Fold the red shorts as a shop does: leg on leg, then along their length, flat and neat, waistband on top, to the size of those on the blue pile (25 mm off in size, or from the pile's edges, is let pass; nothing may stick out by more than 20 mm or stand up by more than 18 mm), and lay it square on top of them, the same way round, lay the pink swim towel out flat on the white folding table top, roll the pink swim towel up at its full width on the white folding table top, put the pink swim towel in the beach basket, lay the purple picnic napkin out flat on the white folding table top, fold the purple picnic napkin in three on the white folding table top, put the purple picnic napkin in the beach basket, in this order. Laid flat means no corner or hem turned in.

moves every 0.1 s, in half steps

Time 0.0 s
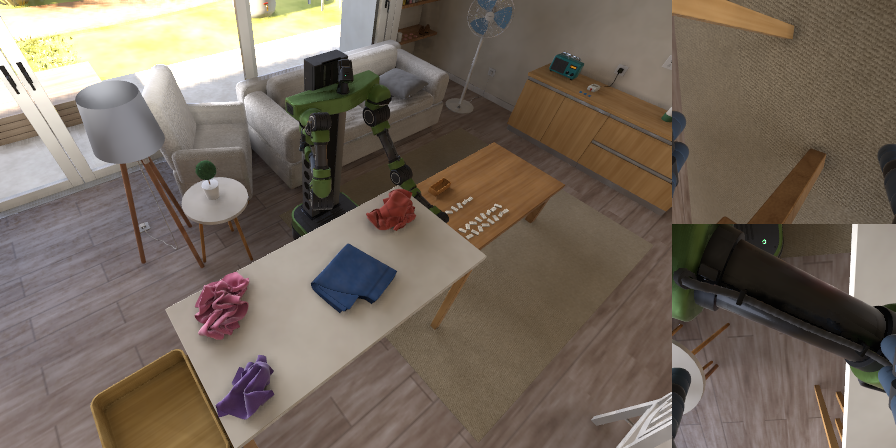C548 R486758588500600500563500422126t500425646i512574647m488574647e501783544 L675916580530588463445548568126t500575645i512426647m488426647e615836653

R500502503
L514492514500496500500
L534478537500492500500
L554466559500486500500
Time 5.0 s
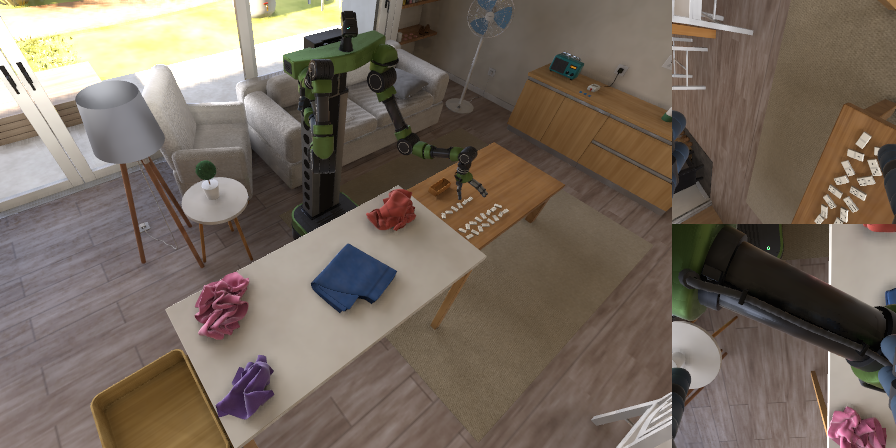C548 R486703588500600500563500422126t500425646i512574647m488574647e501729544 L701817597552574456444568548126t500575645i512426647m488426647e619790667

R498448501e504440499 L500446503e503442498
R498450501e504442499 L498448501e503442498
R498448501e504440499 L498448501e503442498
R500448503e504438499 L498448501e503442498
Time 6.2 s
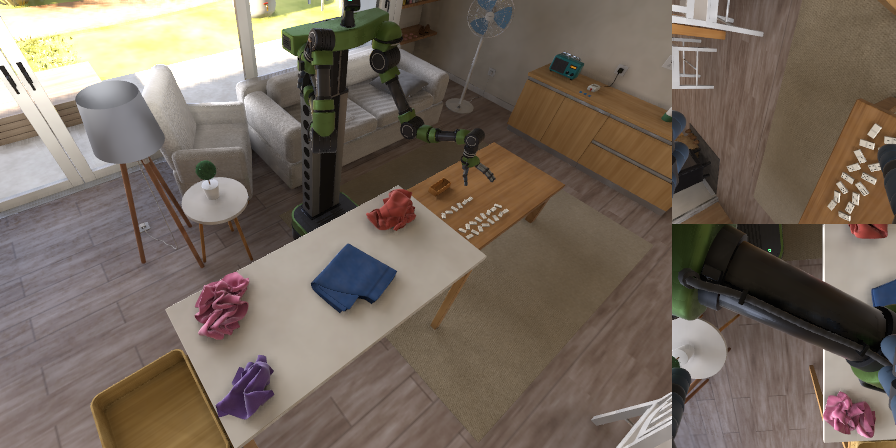C548 R486677588500600500563500422126t500425646i512574647m488574647e501703544 L701791597552574456444568548126t500575645i512426647m488426647e618764667

R500456503e506448501 L501456502e502444499
R500464503e504458502 L501464502e502450499
R500474503e504466502 L500474503e502462499
hold
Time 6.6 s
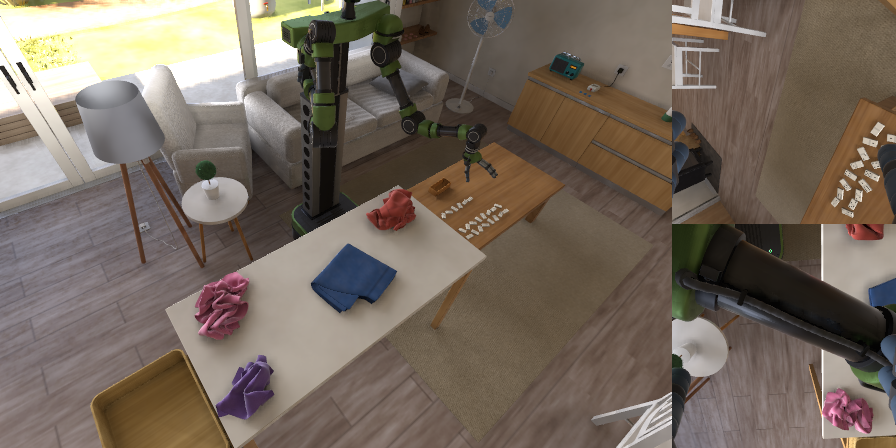C548 R486671588500600500563500422126t500425646i512574647m488574647e501697544 L701785597552573456444568548126t500575645i512426647m488426647e618757667

L498494501
L498498501
hold
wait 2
R498500504 L502492506494484499500
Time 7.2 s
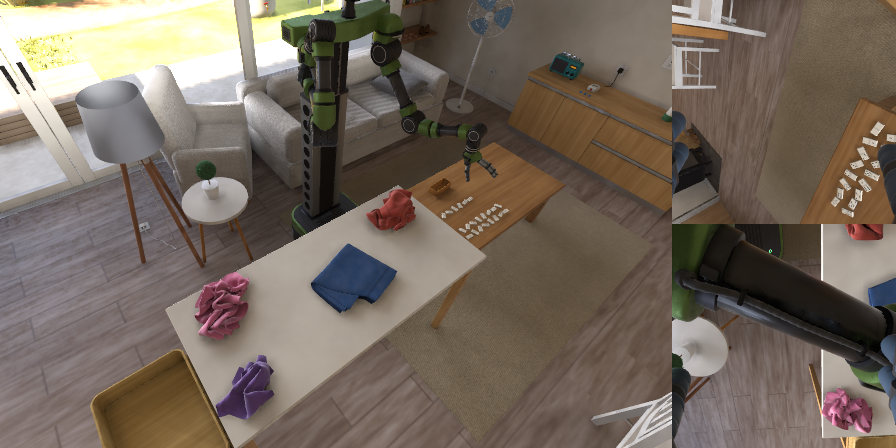C548 R486670588500600500563500422126t500425646i512574647m488574647e501696544 L701785597552574456444568548126t500575645i512426647m488426647e618756667

L505486509490470497500
L506482513486458498500
L504480515486454498500
L501482517484452500500
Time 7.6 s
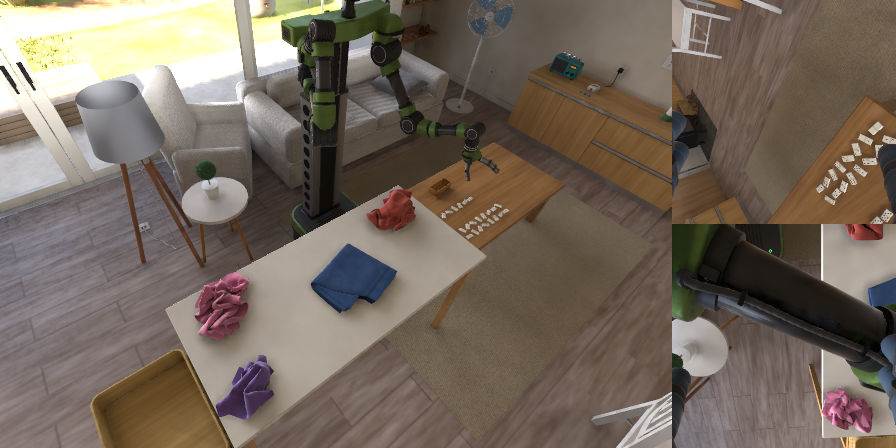C548 R486670588500600500563500422126t500425646i512574647m488574647e501696544 L702782599561570464436571529126t500575645i512426647m488426647e617757668

L501480517484452500500
L496482518484452502500
L495484519484454502500
L490486520485454504500
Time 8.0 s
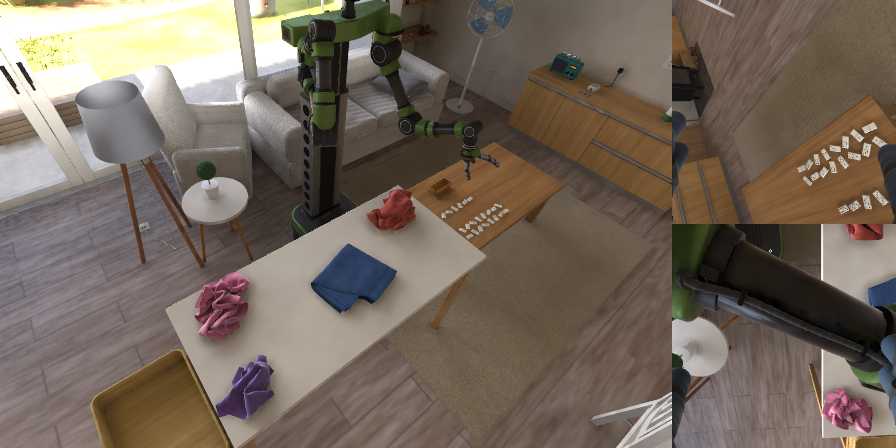C548 R486670588500600500563500422126t500425646i512574647m488574647e501696544 L702778601569568476431572505126t500575645i512426647m488426647e615758669

L490486520484454505500
L488486520484454505500
L485488520484454505500
L483490521482454506500
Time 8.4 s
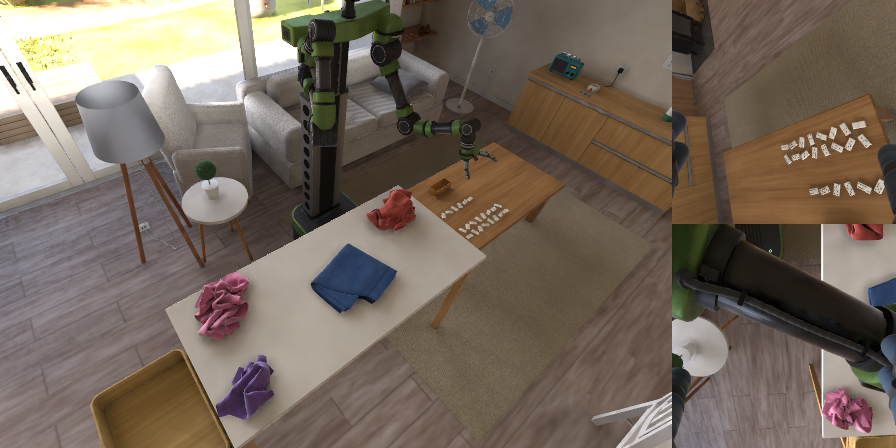C548 R486670588500600500563500422126t500425646i512574647m488574647e501696544 L700776605572569488430569481126t500575645i512426647m488426647e613760669

L481490520482454506500
L478492520482456509500
L475492520482456509500
L472492519483456511500
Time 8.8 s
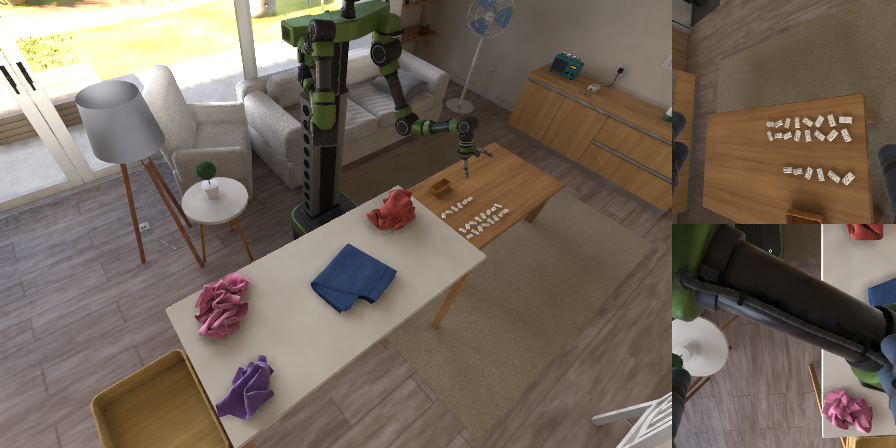C548 R486670588500600500563500422126t500425646i512574647m488574647e501696544 L696775608570571499435563457126t500575645i512426647m488426647e611761670

L471494518483456511500
L467496516481456512500
L464498516481456512500
L463498514481456515500
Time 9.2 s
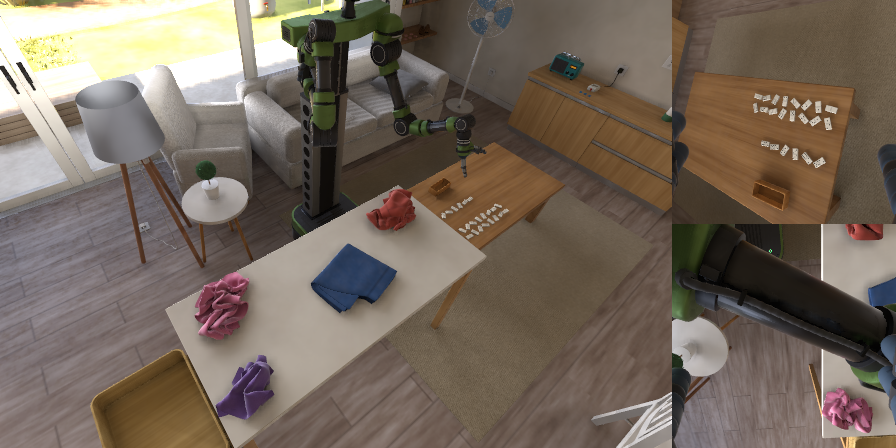C548 R486670588500600500563500422126t500425646i512574647m488574647e501696544 L691774610564576508445553436126t500575645i512426647m488426647e610762671

L461498513481458515500
L460496511480458516500
L457498511480458516500
L455496510481458518500
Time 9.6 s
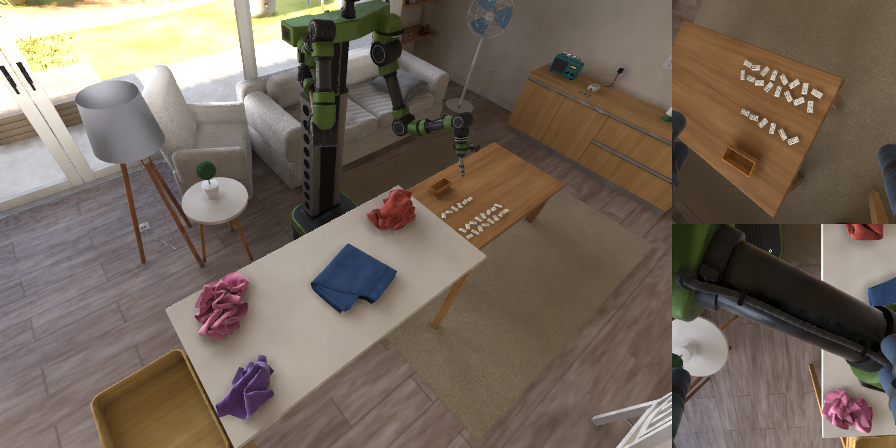C548 R486670588500600500563500422126t500425646i512574647m488574647e501696544 L684774612554583513458541419126t500575645i512426647m488426647e608763672

L453498509481458518500
L452496507482460519500
L452498504481460520500
L450498501481460520500
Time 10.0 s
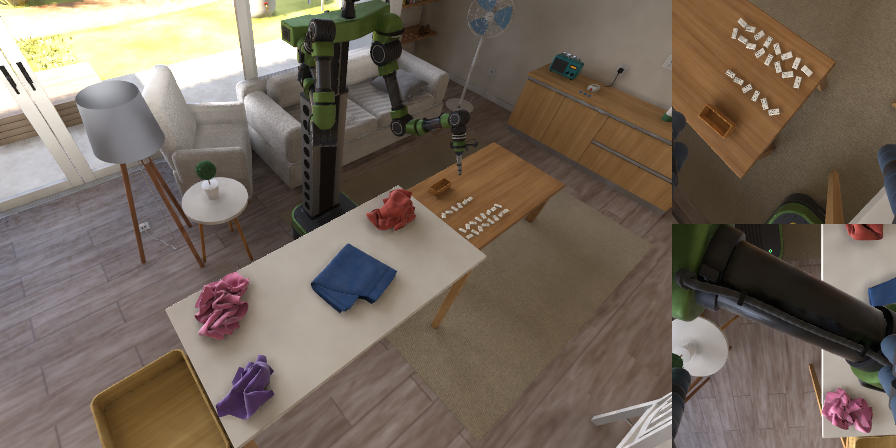C548 R486670588500600500563500422126t500425646i512574647m488574647e501696544 L676773613542590515474528408126t500575645i512426647m488426647e606765673

L449498500481460520500
L448496498480462523500
L446494497480462523500
L445492495480462526500
